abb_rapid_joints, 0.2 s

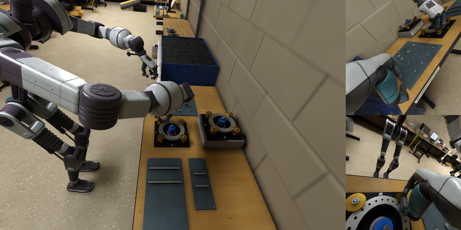R joints 103 30 -102 76 121 -82 -108, 687 -97 850, 1 -3 -100, -85 53 -2, 0, tips 24 44 133, 27 71 136, 9 54 86. L joints 46 67 -35 123 54 -58 22, 604 293 904, 0 0 -100, -91 42 0, 9, tips 24 -37 133, 27 -79 135, 8 -54 93. Torso joints 482. Base. Camera 655 -836 1554, 10 74 -66, 99 -6 8
T_ROB_R: MoveAbsJ [103.5,29.8,-101.8,75.9,121.3,-82.5,-108.2], vmax, fine, tool0;
T_ROB_R: g_MoveTo 0.0;
T_ROB_R: Set_thumb [24.1,43.6,133.1];
T_ROB_R: Set_index [27.0,70.9,135.7];
T_ROB_R: Set_middle [8.7,54.3,85.5];
T_ROB_L: MoveAbsJ [46.1,67.4,-35.0,123.5,54.2,-58.4,22.5], vmax, fine, tool0;
T_ROB_L: g_MoveTo 9.0;
T_ROB_L: Set_thumb [24.2,-37.3,133.0];
T_ROB_L: Set_index [26.6,-79.2,135.2];
T_ROB_L: Set_middle [8.2,-54.3,93.1];
Set_torso [482.0];
Set_base [0.0,0.0,0.0];

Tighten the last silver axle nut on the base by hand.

T_ROB_R: MoveAbsJ [102.9,37.2,-101.2,83.1,122.4,-64.7,-85.8], vmax, fine, tool0;
T_ROB_R: Set_thumb [25.1,51.2,130.1];
T_ROB_R: Set_index [28.0,63.9,132.8];
T_ROB_R: Set_middle [8.7,54.3,82.7];
T_ROB_L: MoveAbsJ [46.2,67.3,-35.1,123.5,54.2,-58.6,22.5], vmax, fine, tool0;
T_ROB_L: g_MoveTo 8.9;
T_ROB_L: Set_thumb [24.3,-36.6,133.3];
T_ROB_L: Set_index [26.6,-79.0,135.2];
T_ROB_L: Set_middle [8.0,-54.4,93.0];
